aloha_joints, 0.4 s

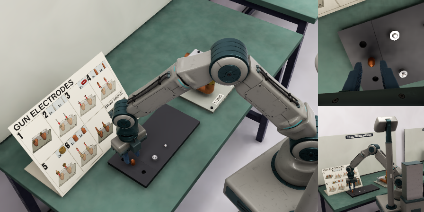R joints -44 39 7 94 -6 48 48, 421 415 880, 0 -1 -100, 10 -99 1, 33. Torso joints 486. Camera -264 745 1979, 55 -37 -75, -58 -82 -3
[-0.771, 0.676, 0.122, 1.635, -0.108, 0.842, 0.836, 0.30, 0.486]

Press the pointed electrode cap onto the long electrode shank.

[-0.774, 0.718, 0.118, 1.652, -0.116, 0.786, 0.834, 0.30, 0.486]
